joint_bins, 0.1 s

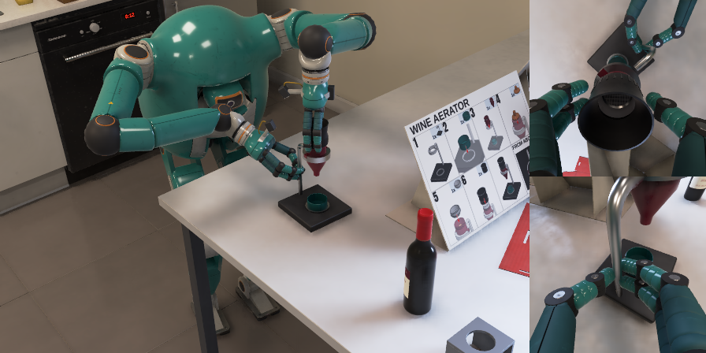R joints 100 55 -80 131 -161 59 -10, 506 41 89, 66 57 -50, 66 -76 0, 3, tips 0 -11 145, 12 10 146, -12 9 146. L joints 126 42 -68 68 -81 105 -162, 579 56 215, 0 -1 -100, -79 62 0, 66, tips 0 42 145, 12 -41 147, -12 -41 146. Torso joints 381. Base. Camera 1763 -589 979, -77 33 -54, 43 90 -6

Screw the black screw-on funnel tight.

128 128 128 128 128 128 128 1 128 128 128 128 128 128 128 128 128 128 129 128 129 128 128 128 136 128 128 128 128 128 128 128 128 128 128 128 128 128
